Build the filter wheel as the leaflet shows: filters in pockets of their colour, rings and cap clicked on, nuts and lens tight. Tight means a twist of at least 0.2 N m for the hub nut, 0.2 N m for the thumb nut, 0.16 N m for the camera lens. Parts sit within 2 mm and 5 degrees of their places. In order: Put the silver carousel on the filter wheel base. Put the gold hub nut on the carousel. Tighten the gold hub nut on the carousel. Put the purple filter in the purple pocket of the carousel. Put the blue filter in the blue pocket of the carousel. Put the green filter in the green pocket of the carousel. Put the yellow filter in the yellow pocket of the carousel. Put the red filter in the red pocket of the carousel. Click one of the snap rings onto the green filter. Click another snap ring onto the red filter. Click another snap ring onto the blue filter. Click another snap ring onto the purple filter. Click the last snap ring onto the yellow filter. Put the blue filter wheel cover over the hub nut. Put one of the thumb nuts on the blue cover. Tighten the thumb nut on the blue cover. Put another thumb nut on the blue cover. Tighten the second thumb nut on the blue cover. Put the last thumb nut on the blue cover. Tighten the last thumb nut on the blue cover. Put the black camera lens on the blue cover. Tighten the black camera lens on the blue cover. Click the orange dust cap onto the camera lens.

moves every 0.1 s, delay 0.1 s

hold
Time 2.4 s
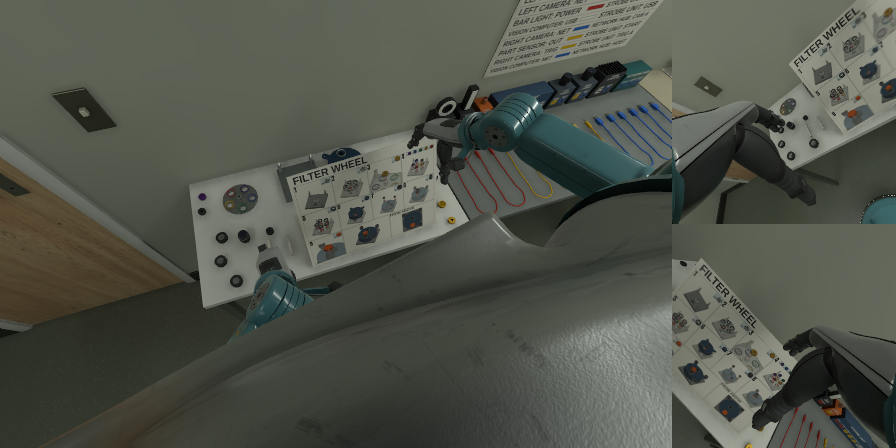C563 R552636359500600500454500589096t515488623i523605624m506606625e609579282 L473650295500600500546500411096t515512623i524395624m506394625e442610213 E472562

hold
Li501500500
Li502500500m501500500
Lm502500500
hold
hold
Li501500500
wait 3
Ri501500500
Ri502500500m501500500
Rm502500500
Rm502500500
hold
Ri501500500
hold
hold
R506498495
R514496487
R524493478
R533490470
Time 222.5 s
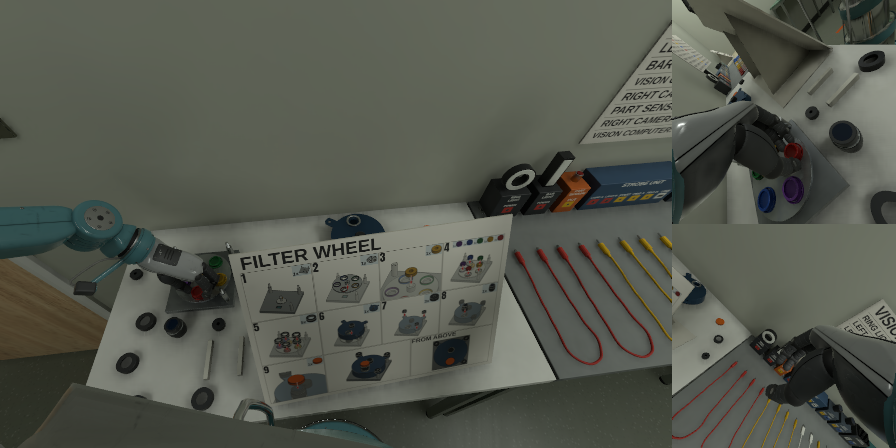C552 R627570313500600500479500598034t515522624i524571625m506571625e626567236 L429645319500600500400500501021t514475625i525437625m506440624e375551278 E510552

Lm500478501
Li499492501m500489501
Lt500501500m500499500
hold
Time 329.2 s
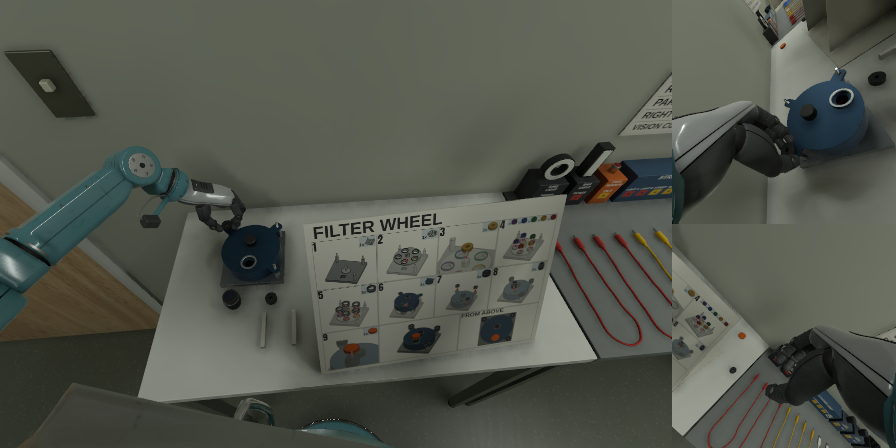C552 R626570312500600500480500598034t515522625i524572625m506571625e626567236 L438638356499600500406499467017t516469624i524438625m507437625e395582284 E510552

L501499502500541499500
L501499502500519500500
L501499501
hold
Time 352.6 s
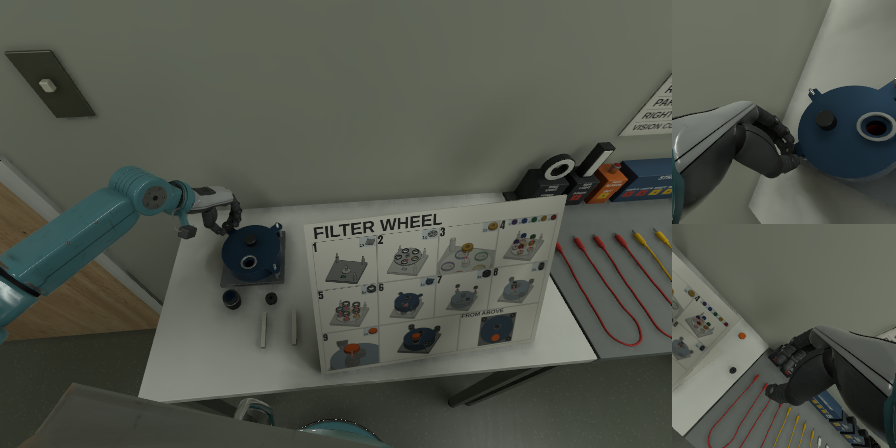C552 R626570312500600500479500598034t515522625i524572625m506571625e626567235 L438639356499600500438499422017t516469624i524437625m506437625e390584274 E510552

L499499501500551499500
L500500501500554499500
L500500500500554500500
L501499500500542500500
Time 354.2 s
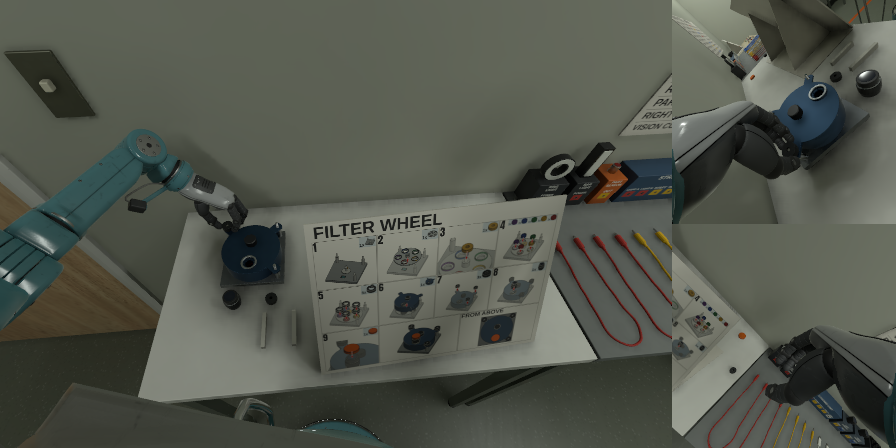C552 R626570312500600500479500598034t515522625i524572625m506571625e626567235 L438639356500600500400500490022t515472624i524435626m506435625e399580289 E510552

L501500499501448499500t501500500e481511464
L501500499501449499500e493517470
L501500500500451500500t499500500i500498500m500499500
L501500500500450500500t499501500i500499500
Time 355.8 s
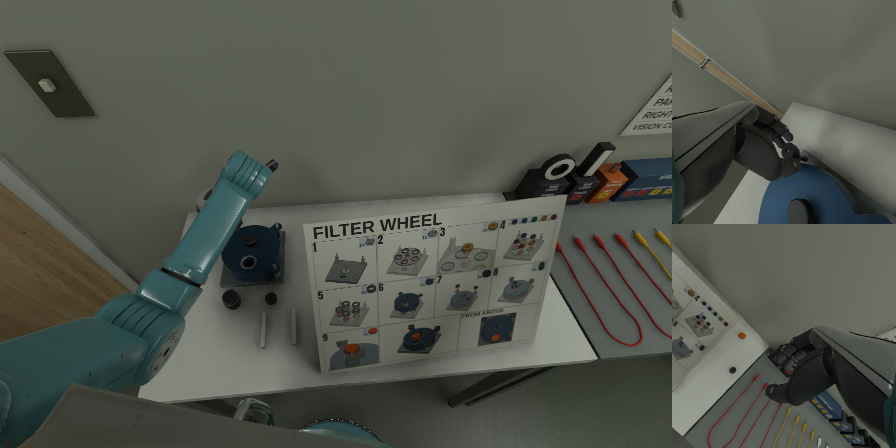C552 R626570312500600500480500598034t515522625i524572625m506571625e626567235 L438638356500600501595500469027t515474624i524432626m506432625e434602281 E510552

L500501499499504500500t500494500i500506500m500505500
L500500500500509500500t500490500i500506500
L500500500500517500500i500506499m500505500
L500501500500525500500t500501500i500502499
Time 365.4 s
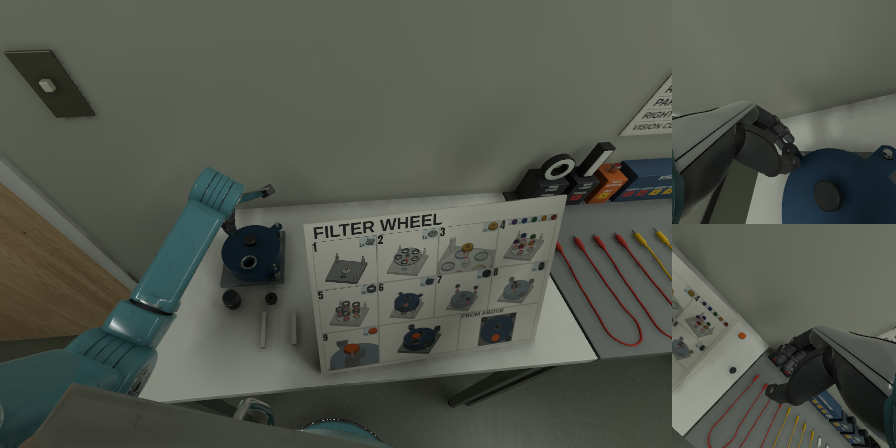C552 R626570312500600500479500598034t515522625i524572625m506571625e626567235 L438638356500600500563500422019t515471625i524437626m507436626e426606271 E510552

L499500500500527500500t501490497i499504499m500505498
L499501500500529500500t501483494i498507497m499507496
L499500500500530499500t501482494i499508497m499508496
L499500500500530499500t500481494i499509497m500509496
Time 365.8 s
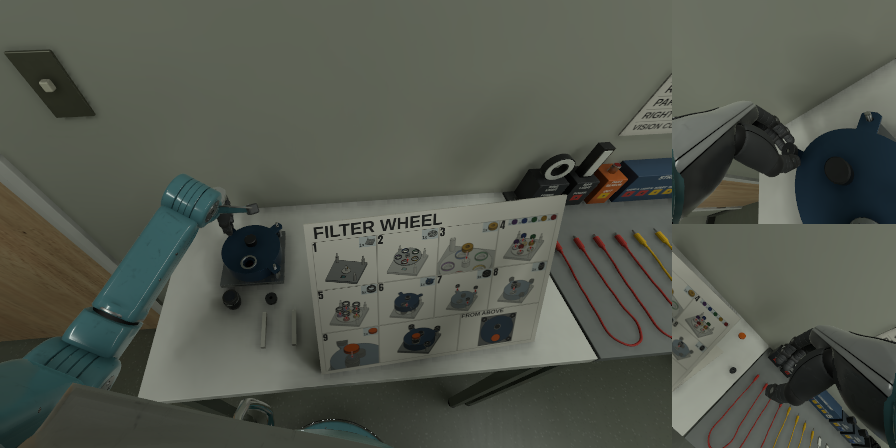C552 R626570312500600500479500598034t515522625i524572625m506571625e626567235 L438639356499600500528500404017t516470624i524438625m506438625e416605268 E510552

L499500501500529500500m500508497
L499500501500529500500
L499500501500530499500
L499500501500530499500
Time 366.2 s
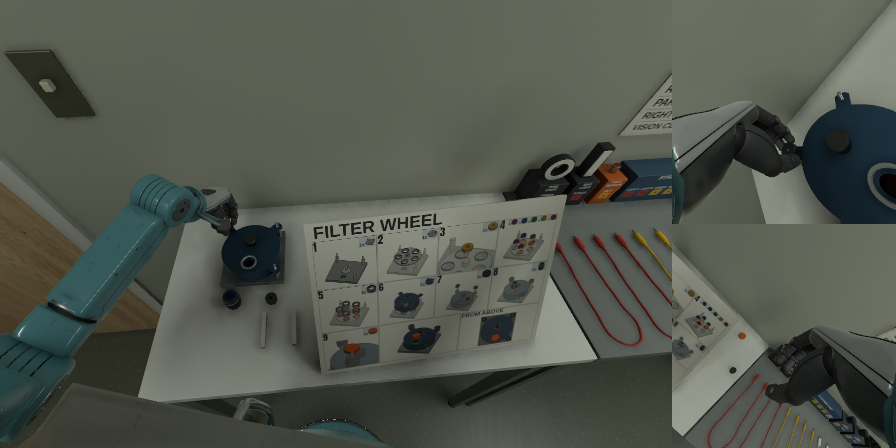C552 R626570312500600500479500598034t515522625i524572625m506571625e626567235 L438639356500600500484500401016t516469624i524438625m506438625e404600267 E510552

L499500501500529500500
L499500501500529500500
L499500501500530499500
L499500501500530499500
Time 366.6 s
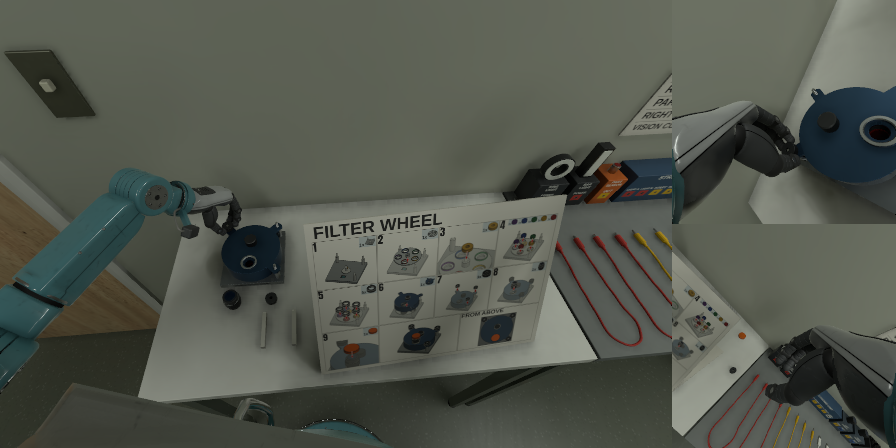C552 R626570312500600500479500598034t515522625i524572625m506571625e626567235 L438639356500600500444500417016t516469624i524438625m506438625e396592270 E510552

L499500501500530500500t498482494
L500500501500530500500
L500500501500530500500
L500500501500530500500
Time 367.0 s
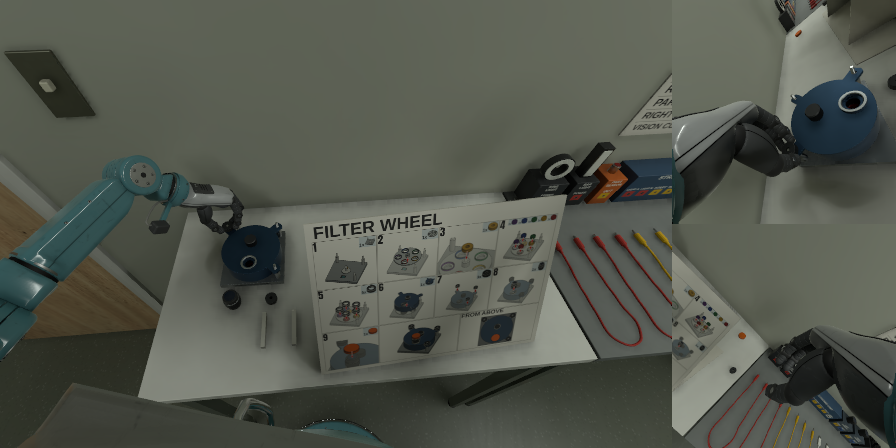C552 R626570312500600500479500598034t515522625i524572625m506571625e626567235 L438639356500600500414500449016t518469624i524438625m506438625e395587277 E510552

L500500501499530500500
L500499500499530500500t494483494
L500499500500529500500
L500499501500523500500
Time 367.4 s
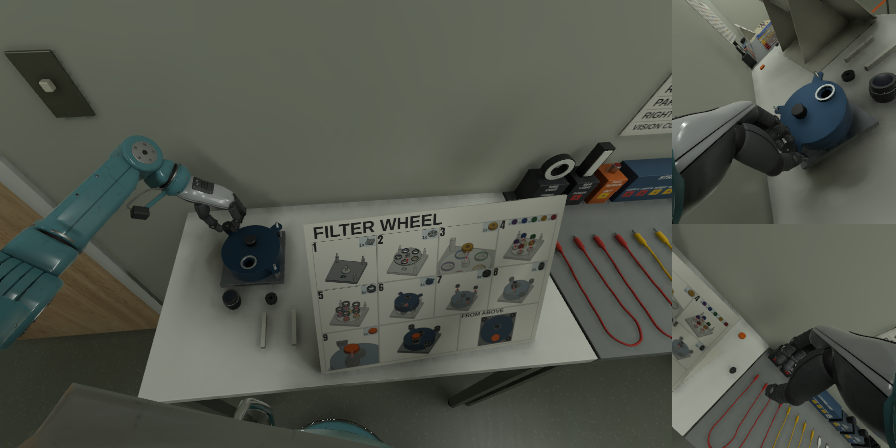C552 R626570312500600500480500598034t515522625i524572625m506571625e626567235 L438639356500600500401500489016t520469624i524438625m506438625e401584287 E510552

L501499500499515500500
L500500499500493500500
Lt494483495i498511497m501506498
hold
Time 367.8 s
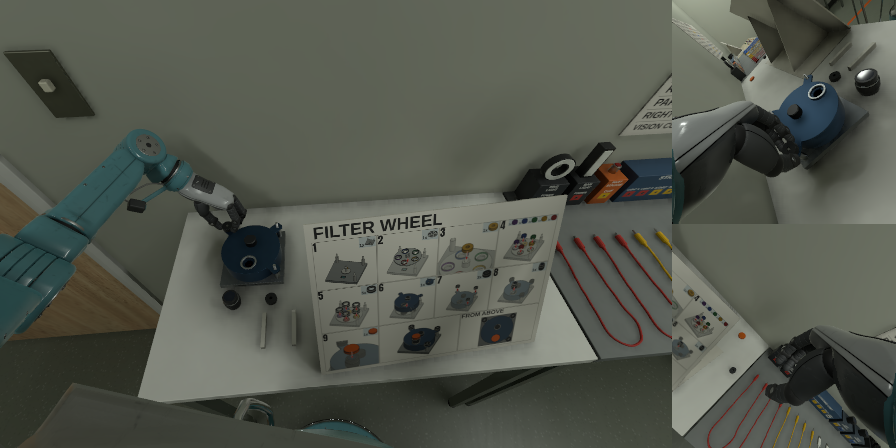C552 R626570312500600500479500598034t515522625i524572625m506571625e626567235 L438639356501600500400501496016t516469624i525437626m506439625e404582291 E510552

hold
hold
L499500499500499501500t498491498i499505499m500504499
L499500499500496501500t501500500i500499500m499500500
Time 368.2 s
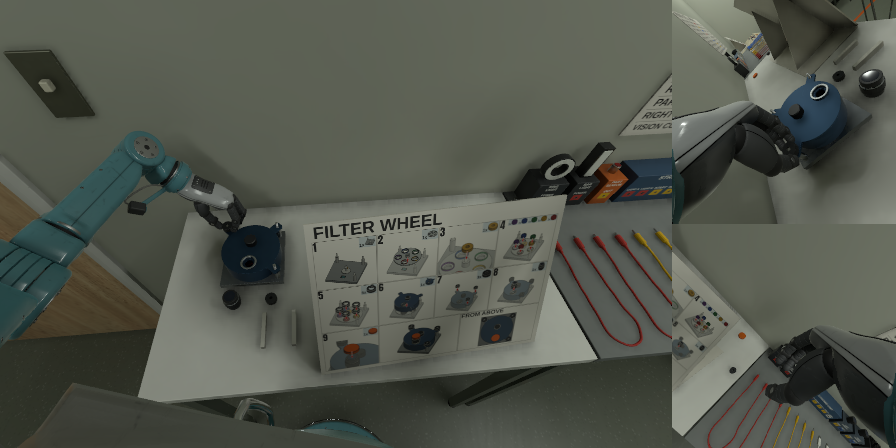C552 R626570312500600500479500598034t515522625i524572625m506571625e626567235 L438638356501600500400501495016t515469625i525437626m507438626e403583289 E510552

L499500499499488500500t500501500m500499500
L499500499499479500500t500502500i500498500m500498500
L499501499500467501500t500502500i500498500m500498500
L499501499500455501500t500503500i500497500m500498500
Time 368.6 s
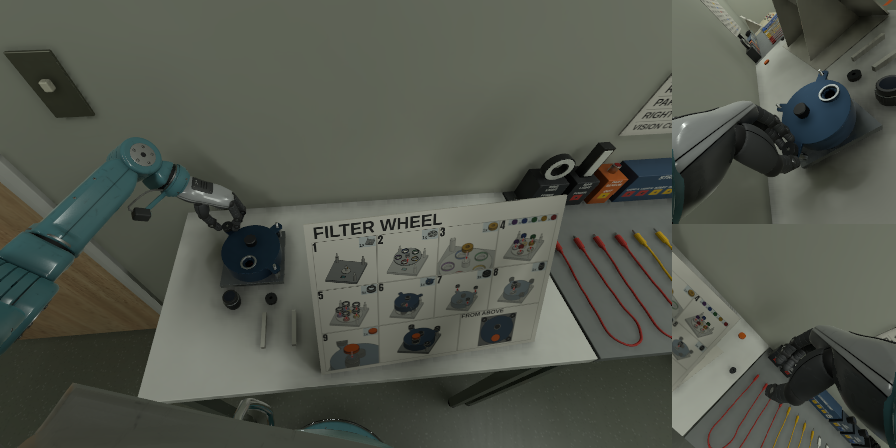C552 R626570312500600500479500598034t515522625i524572625m506571625e626567235 L438638356500600499404500472021t515471625i525435626m506435626e400585285 E510552

L499500499501450500500t500504499i499496499m500496499
L500500500501449500500
L501500501501449500500e508521477
L502500500501449499500i499500500
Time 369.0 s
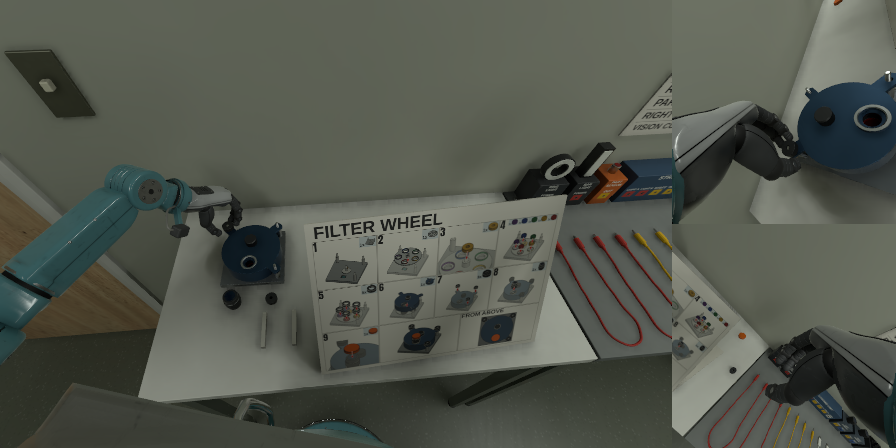C552 R627570312500600500479500598034t515522625i524572625m506571625e626567235 L437639356499600499447499415028t515474624i524431625m506431625e393589273 E510552

L501500500501449500500i500501500m500501500
L500499501501448501500t500499500
L500499501500448501500
L501500500500449500500
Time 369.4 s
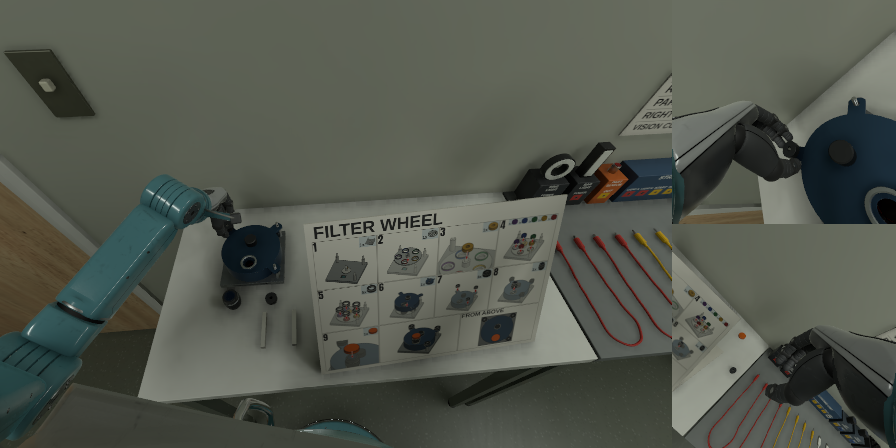C552 R626570312500600500480500598034t515522625i524572625m506571625e626567235 L437638356500600500519500402028t515475624i524432625m506432625e406600267 E510552

L501500500500449501500
L501500500500452501500
L502500500500469501500
hold
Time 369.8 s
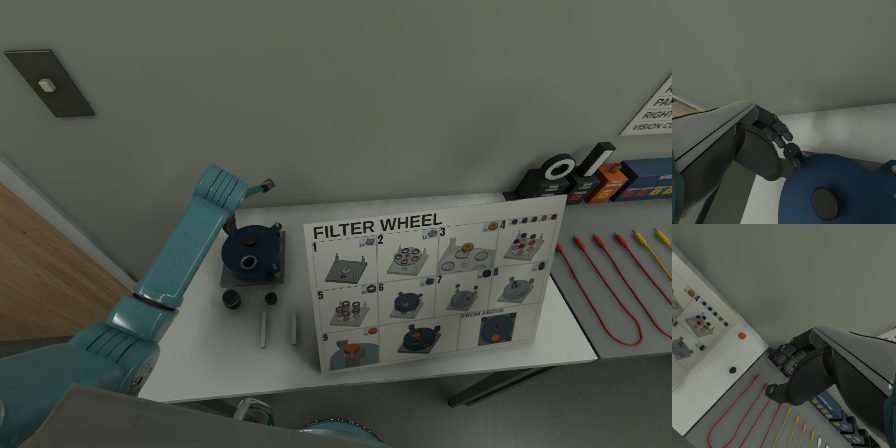C552 R626570312500600500480500598034t515522625i524572625m506571625e626567235 L437638356501600501578500437027t515474624i524432625m506432625e426605273 E510552

hold
hold
hold
hold
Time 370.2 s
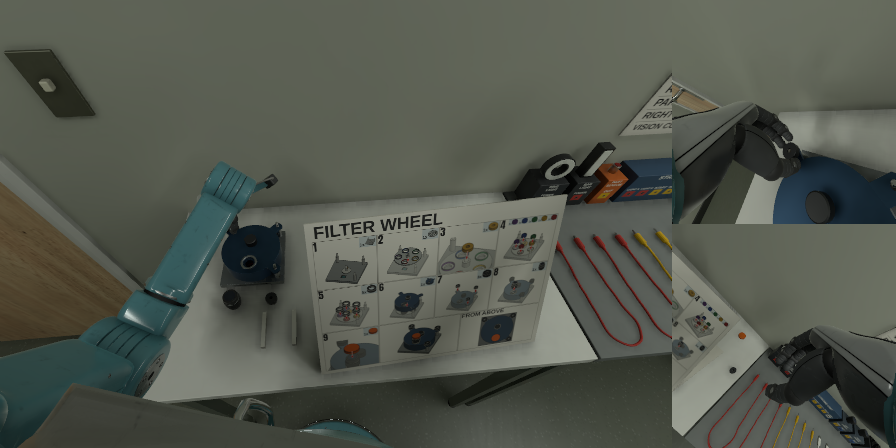C552 R627570312500600500480500598034t515522625i524572625m506571625e626567235 L438638356500600500581500441027t515474624i524432625m506432625e430605274 E510552

hold
L499500500
hold
L499500499
hold
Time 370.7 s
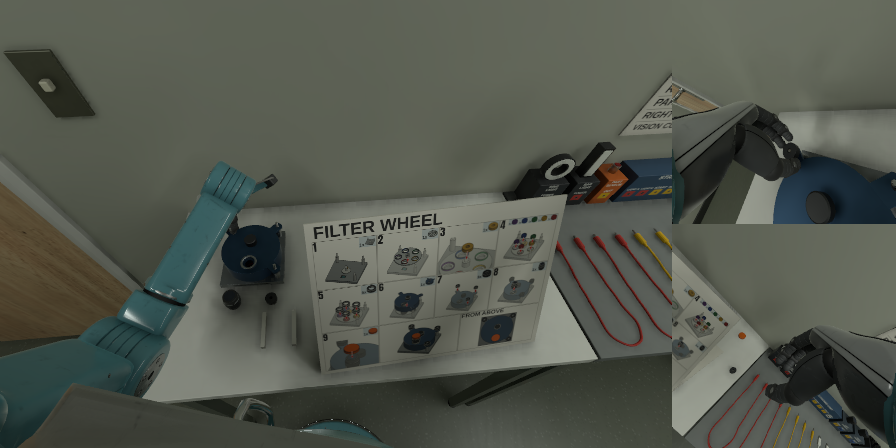C552 R626570312500600500479500598034t515522625i524572625m506571625e626567235 L437638356500600500580500441027t515474624i524432625m506432625e429605274 E510552

hold
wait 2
L501500501500499500500
L502500502
L502500501500499500500
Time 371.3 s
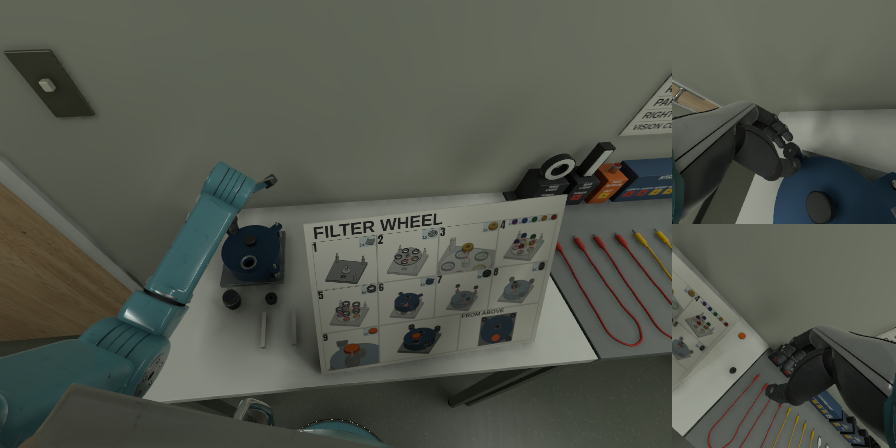C552 R626570312500600500479500598034t515522625i524572625m506571625e626567235 L438638356500600500581500441027t515474624i524432625m506432625e430605274 E510552

L501500500500499500500
L501500500500499500500
L500500500
hold
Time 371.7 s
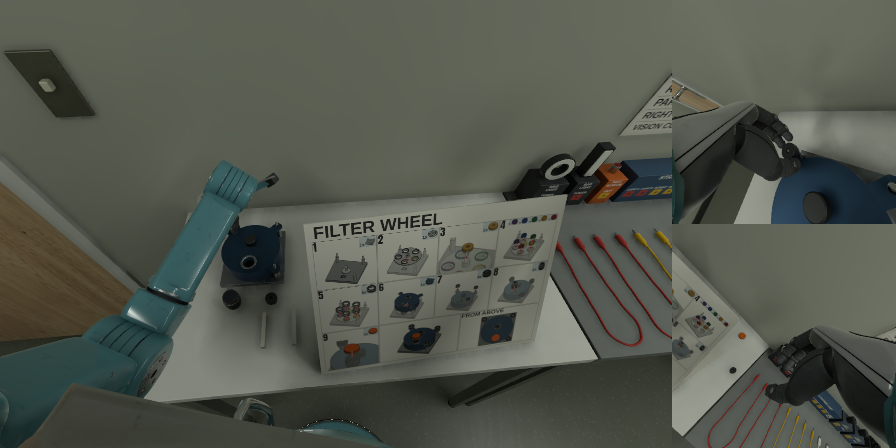C552 R626570312500600500479500598034t515522625i524572625m506571625e626567235 L438638356500600500582500442027t515474624i524432625m506432625e430605275 E510552

hold
Lt500497500i500504500m500505500
hold
Lt500497500i500504500m500505500
Lt500502500i500505500m500505500
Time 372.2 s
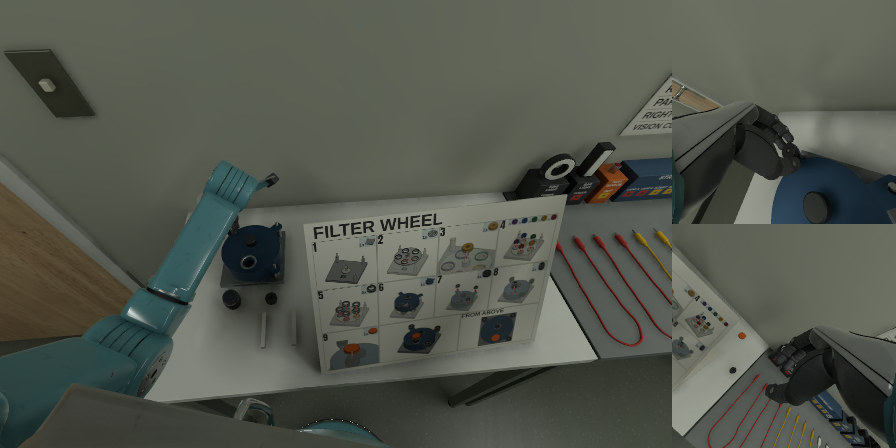C552 R626570312500600500479500598034t515522625i524572625m506571625e626567235 L438638356500600500582500442022t515473624i524435625m506436625e430605275 E510552

Lm500501500
Li500505500
Lt501493499i499502499m500504498
Lt502481495i498508497m500510496
Lt503473491i498511495m499513494
Lt502477492i498511496
Li498512496m499512495
Lt502478493
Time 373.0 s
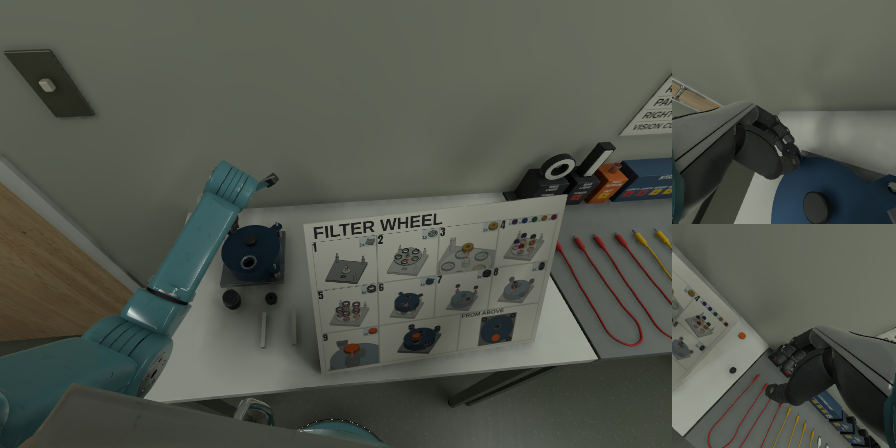C552 R626570312500600500479500598034t515522625i524572625m506571625e626567235 L438638356500600500582500442016t515470623i524439625m505439625e430605275 E510552

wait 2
L500500500500499500500t501483495i499509497m500508496
L500500500500497500500t500494499i500503499m500503499
L500500500500492500500t500501500i500499500m500499500
L500500500500487500500t500501500i499498500m500499500
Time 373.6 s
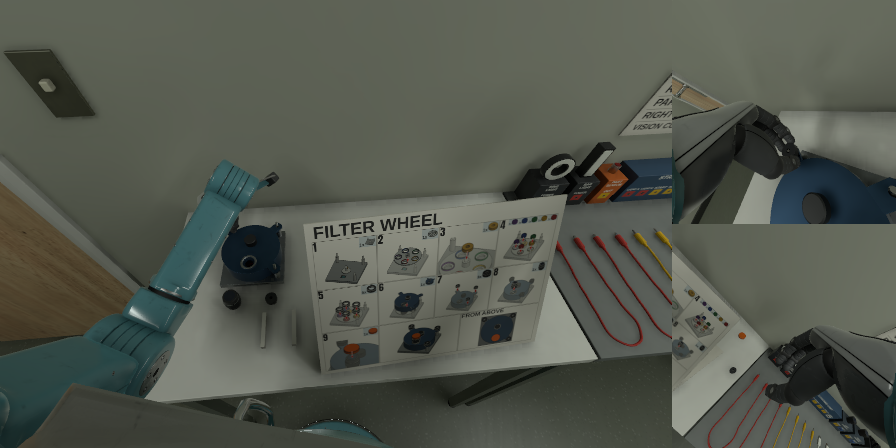C552 R626570312500600500479500598034t515522625i524572625m506571625e626567235 L438638356500600500584500445018t515471624i524439625m505439625e431605275 E510552

L501500500500484500500t500501500i499498500m500498500
L500500500500484500500t500502500i500498500m500498500
L500499500500490500500t501503500i500497500m500497500
Lt501502500
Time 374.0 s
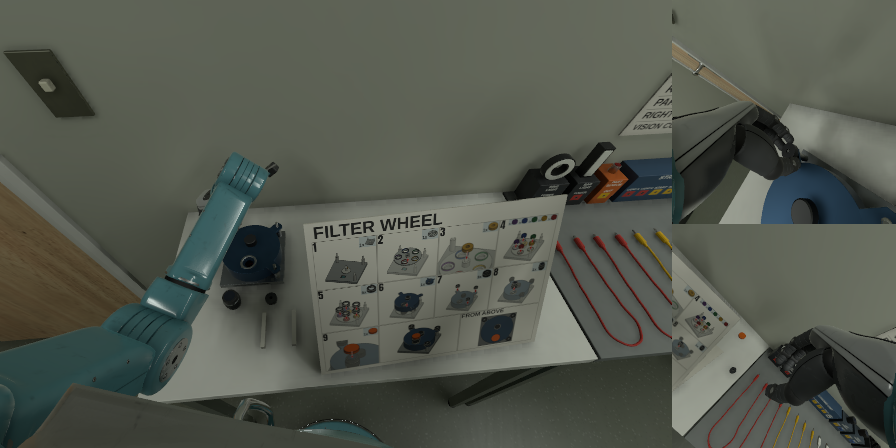C552 R626570312500600500480500598034t515522625i524572625m506571625e626567235 L438638356500600500594500465022t515473624i524436625m505436625e437604278 E510552

Li500497500m500497500
hold
Lt499500500m501498500
hold
Lt499497500i500502500m501503500
Lt500495500i500504500m500505500
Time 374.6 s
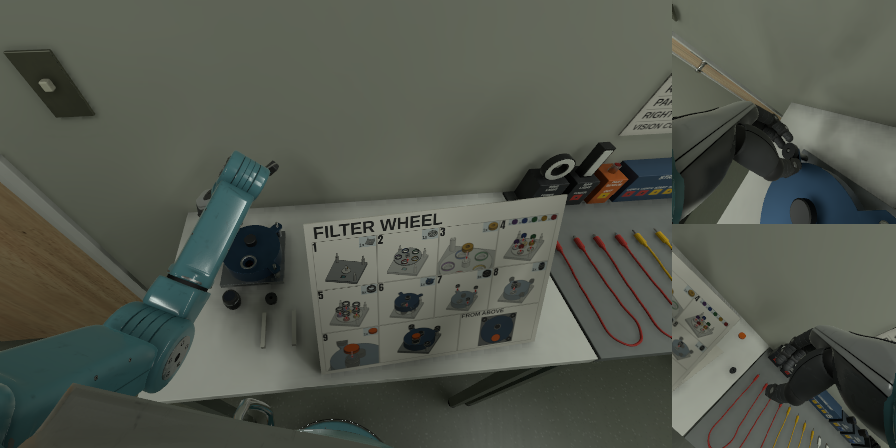C552 R626570312500600500479500598034t515522625i524572625m506571625e626567235 L438638356500600500594500466027t515475624i524433625m506433625e437604279 E510552

Lm500505500
Lt500496500i500504500m500505500
Lt500501500i500504500m500501500
Li500504500
Lt501494498i499502499m500504498
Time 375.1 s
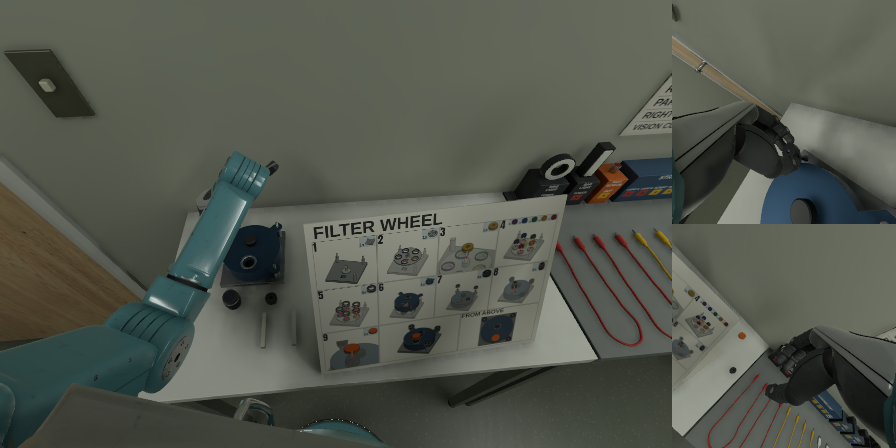C552 R626570312500600500479500598034t515522625i524572625m506571625e626567235 L438638356500600500594500466020t515473624i524438626m506437626e437604279 E510552

Lt502480494i498507497m499510496
Lt503474491i498510496m499513494
Lm499512495
hold
Lt502476491i498511496
Lt503473490i498513496m500514494
Lt503470488i498514495m500515493
Lt503476491i498511496m500512494
Lt502477492i498510497m500511495
L500500500500503500500
L500500500500506500500
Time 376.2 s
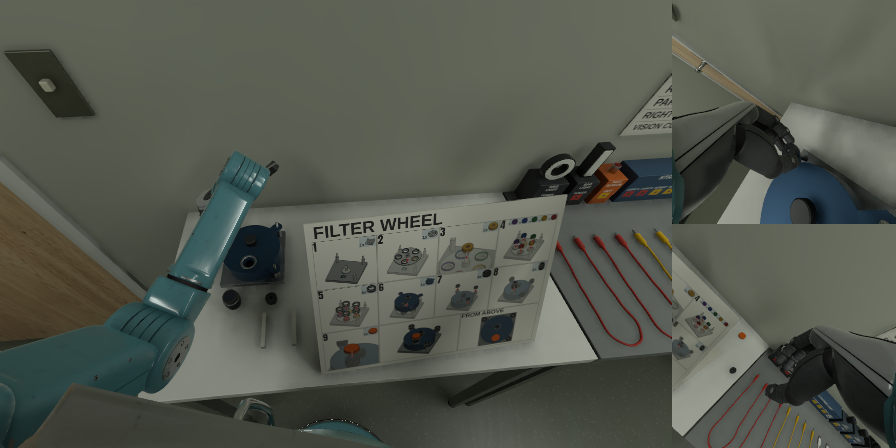C552 R626570312500600500479500598034t515522625i524572625m506571625e626567235 L438638356500600500594500465016t515469624i524439625m506439625e437604279 E510552

L500500500500508500500
L500500500500508500500
L500500500500509500500t502474490i498512495m499513494
L500500500500509500500t501471488i498514494m499514493
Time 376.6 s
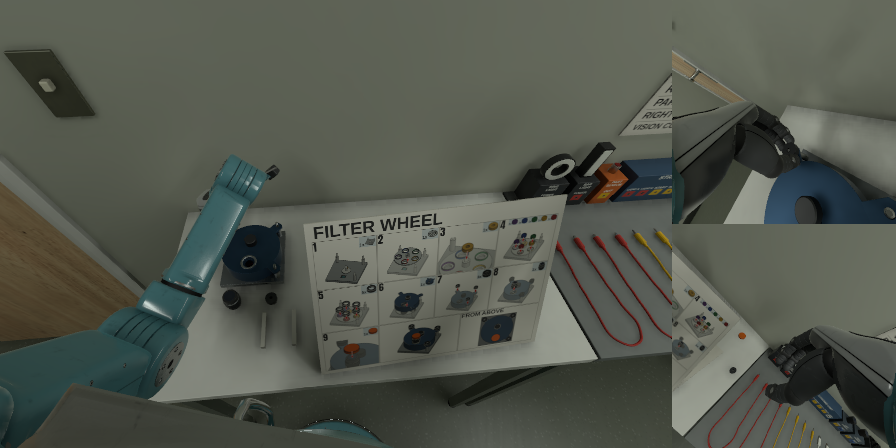C552 R626570312500600500479500598034t515522625i524572625m506571625e626567235 L438638356500600500590500456016t516469624i524438625m507439625e435605277 E510552

L500500500500508500500t501468486i497516494m499515493
L500500500500508500500e490500497
L500500500500508500500
L500500500500508500500t499469486
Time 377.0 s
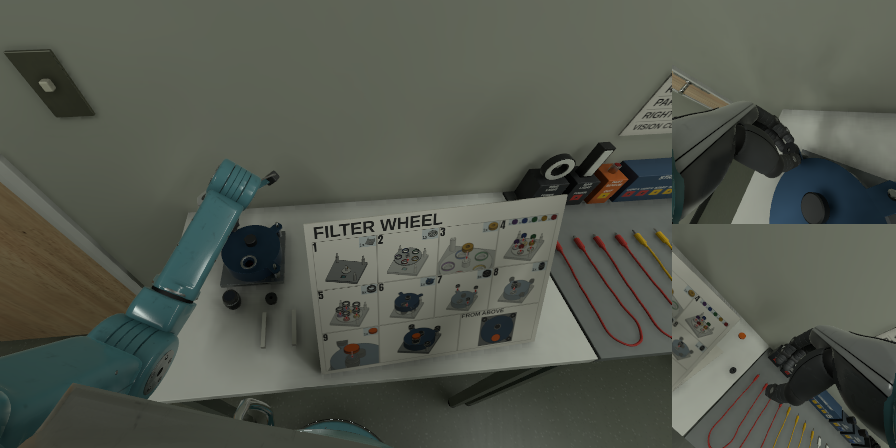C552 R626570312500600500479500598034t515522625i524572625m506571625e626567235 L438638356500600500584500446015t518469624i523438625m506440625e431605275 E510552

L500500501500509500500
L500500501500508500500
L500500501500506500500
L500500501500504500500t495469486i498517493
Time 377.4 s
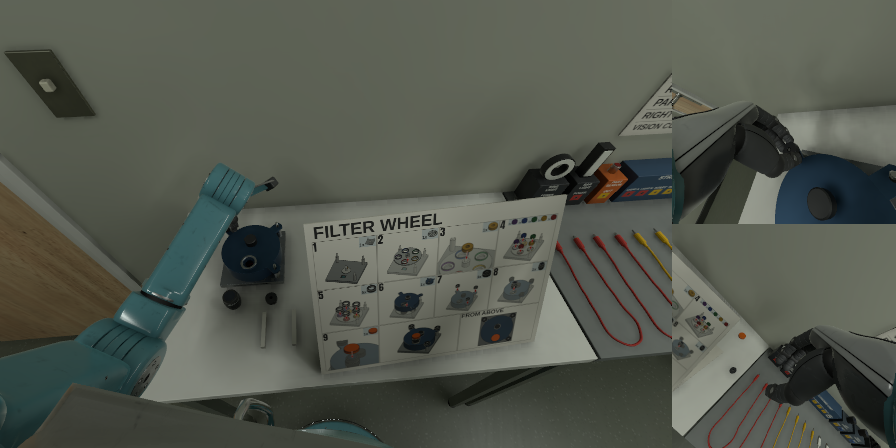C552 R626570312500600500479500598034t515522625i524572625m506571625e626567235 L438638356499600500577501436015t520469624i523437625m506440624e428605274 E510552

L500500501500504500500
hold
L500500500500503499500
L500500500500503500500t494469486m500513494
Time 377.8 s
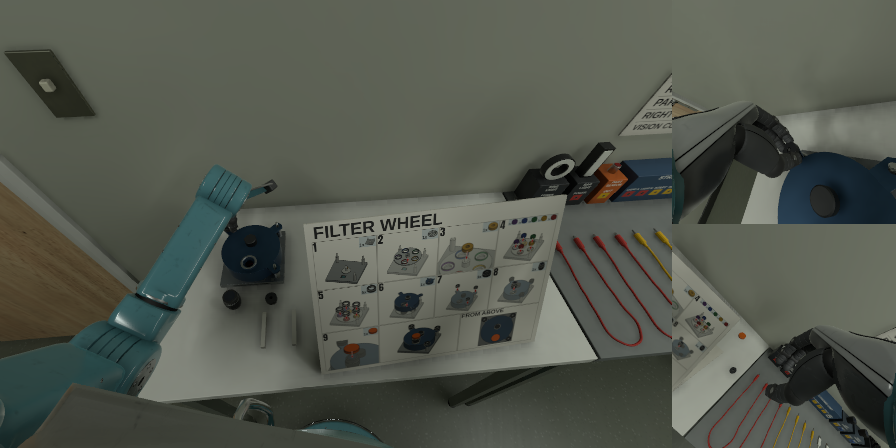C552 R626570312500600500479500598034t515522625i524572625m506571625e626567235 L438638356499600500574501433015t520469624i522437625m506440624e427606273 E510552

L500500501500503500500
L500500501500503500500
L500500500500504500500t493469486i499517494m499513494
L500500500500504500500
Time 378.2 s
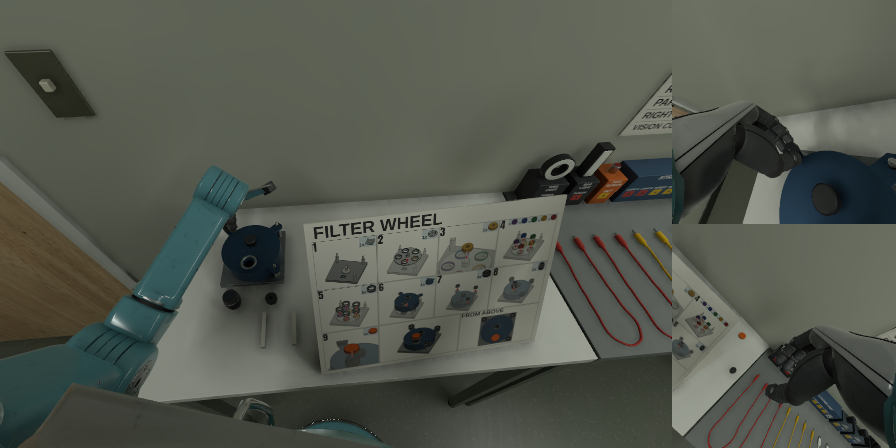C552 R626570312500600500479500598034t515522625i524572625m506571625e626567235 L438638356500600500571500430015t520469624i522437625m507440625e426606272 E510552

L500500501500503500500
L500500501500503500500t492469486
L500500500500503500500
L499500500500503500500
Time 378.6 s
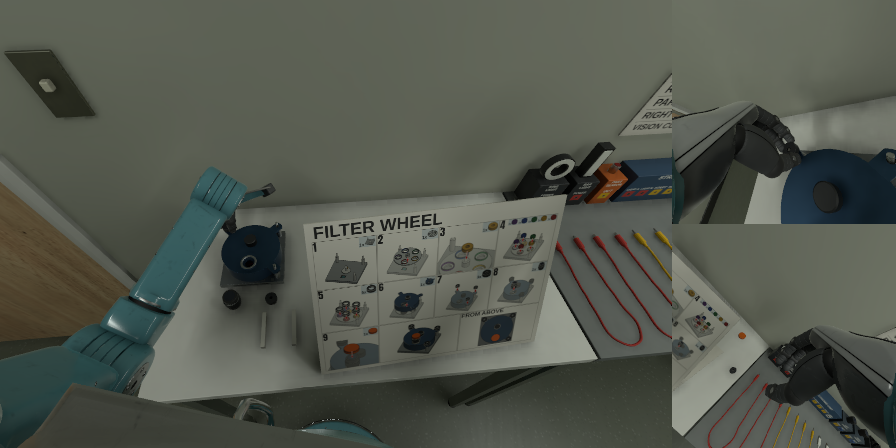C552 R626570312500600500479500598034t515522625i524572625m506571625e626567235 L438638356500600500568500427015t518469624i524438625m506440625e425606272 E510552

L499500500500504500500
L500500500500499500500
hold
hold
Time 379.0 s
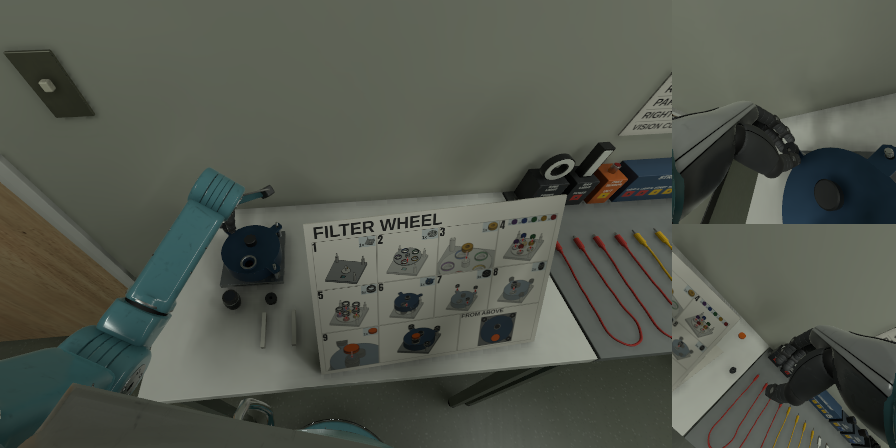C552 R626570312500600500479500598034t515522625i524572625m506571625e626567235 L438638356500600500567501426015t517469624i525438625m506440625e424606272 E510552

hold
Lt493470486i497516494
hold
L500500500500504500500
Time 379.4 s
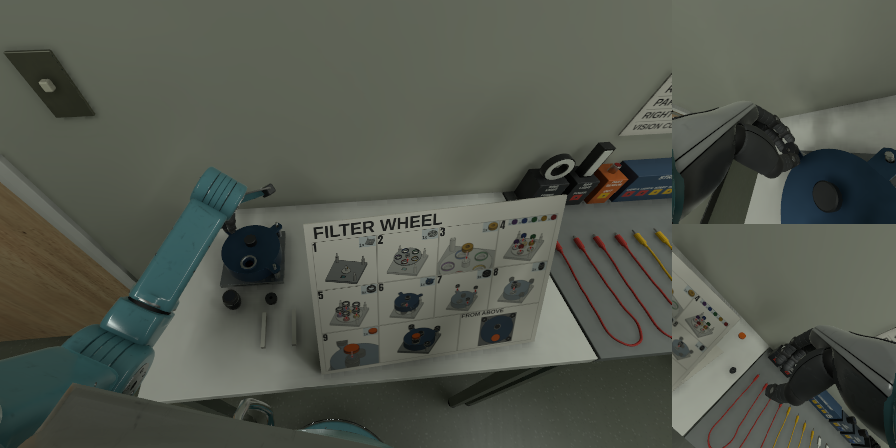C552 R626570312500600500479500598034t515522625i524572625m506571625e626567235 L438638356500600500568501427015t517469624i525438625m506439625e425606272 E510552

L500500500500507500500
L499500500500509499500
L499500500499509499500
L499500500499507500500
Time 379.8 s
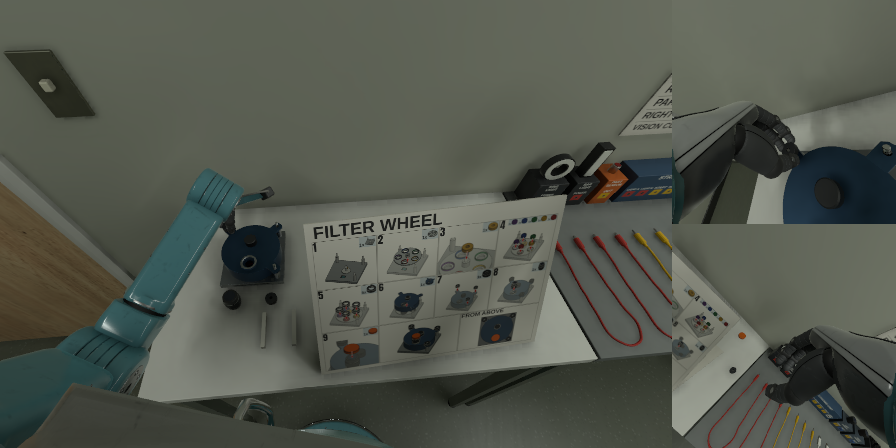C552 R626570312500600500479500598034t515522625i524572625m506571625e626567235 L438638356500600501562500422015t516469624i525439625m505439625e423606271 E510552

L499500500500505500500
L500500500500500500500
hold
hold
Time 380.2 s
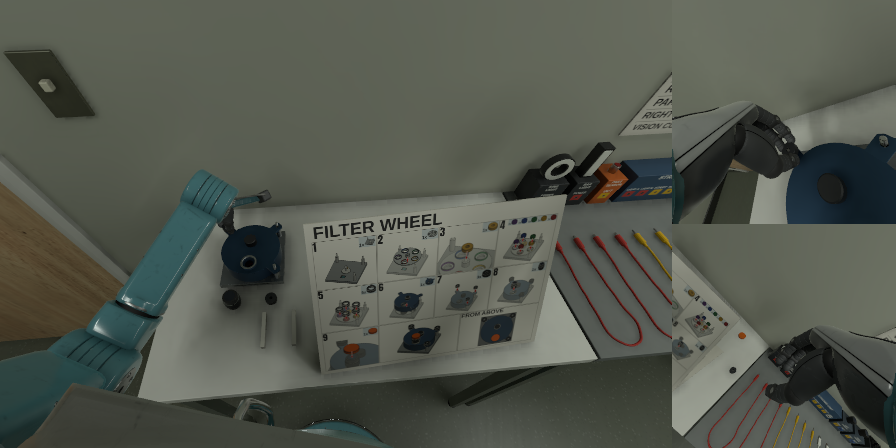C552 R626570312500600500479500598034t515522625i524572625m506571625e626567235 L438638356500600500558500419015t516468624i525439625m505439625e421605270 E510552

hold
hold
Lt496471488i496514495
L499500500500498500500t496486495i498507498m500507497
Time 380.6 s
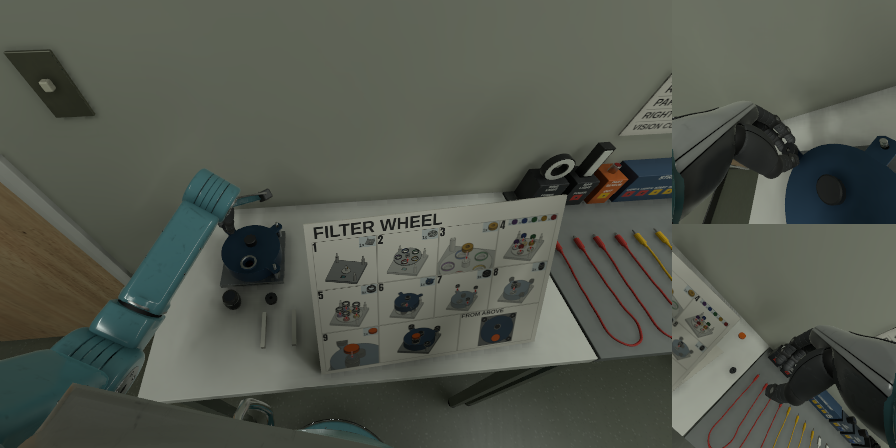C552 R626570312500600500479500598034t515522625i524572625m506571625e626567235 L438638356500600500559500419015t515468624i525439625m505439625e422605271 E510552

L499500501500495500500t500501500i501500500m500501500
L500500501500494500500i501499500m500499500
L500500500500494500500t500501500i500498500m500498500
Lt499501500i500497500m500497500
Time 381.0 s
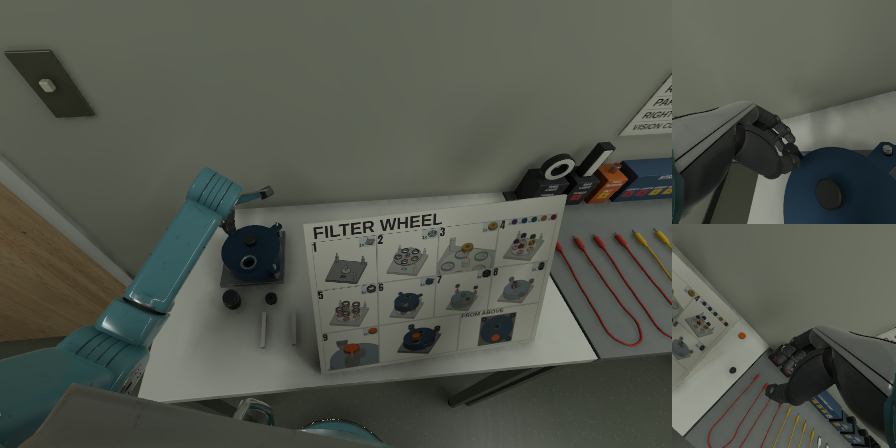C552 R626570312500600500479500598034t515522625i524572625m506571625e626567235 L438638356500600500564500423018t516471624i526438625m505438625e424605272 E510552

Lt499502500i500497500m500496500
Lt499504500i499495500m501493500
Lm501495500
hold
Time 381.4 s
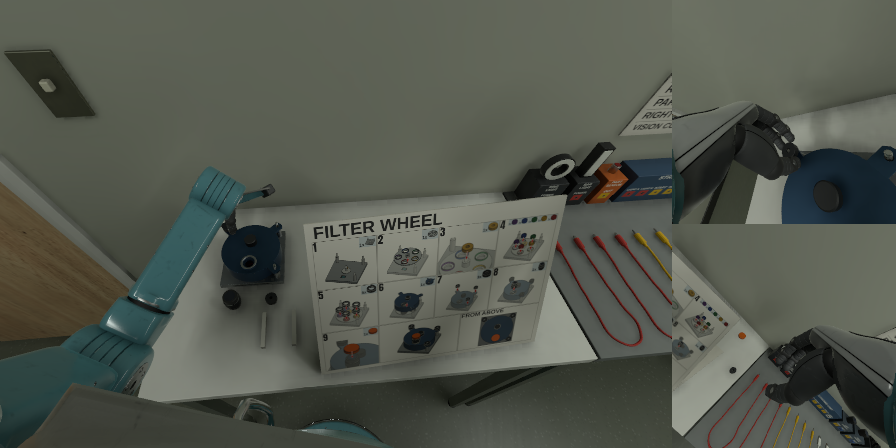C552 R626570312500600500479500598034t515522625i524572625m506571625e626567235 L438638356500600500566500425024t515473624i526434625m505434625e425606272 E510552

Li499499500
hold
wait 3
L500492500t500503500i500496500m500497499
L500484500500503499500m500497499
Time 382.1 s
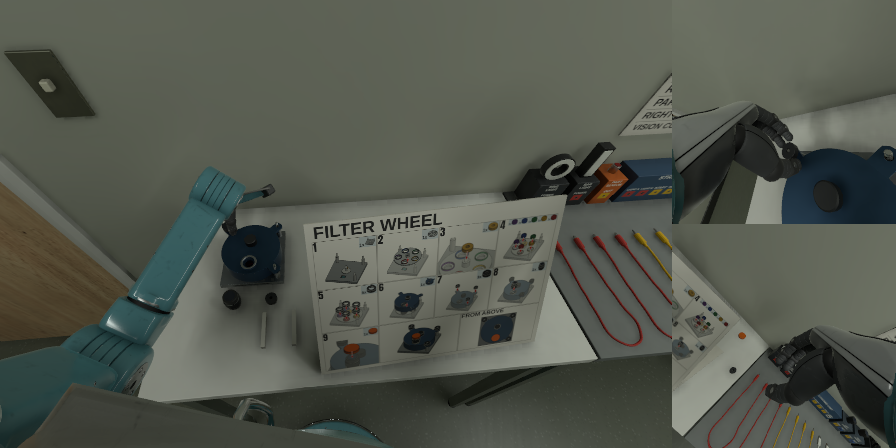C552 R626570312500600500479500598034t515522625i524572625m506571625e626567235 L438638356500600500566500425029t515475624i524431625m506431626e425606272 E510552

L500480500500511499500m500497500
L501482498500520500500
L503490492500527500500
L506498484500532500500
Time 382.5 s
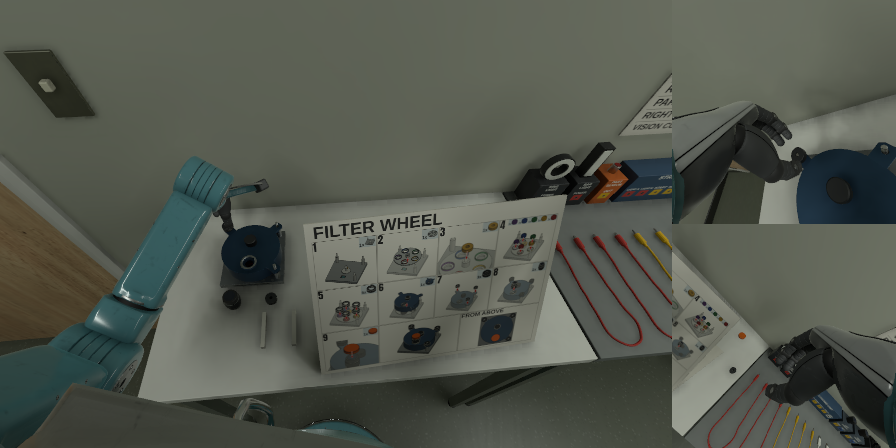C552 R626570312500600500479500598034t515522625i524572625m506571625e626567235 L438631356500600500554500416036t515478624i524428625m506427625e420604272 E510552

L508501477500535500500
L509502473500535499500e461490476
L510503471499535499500
L510504470499535499500
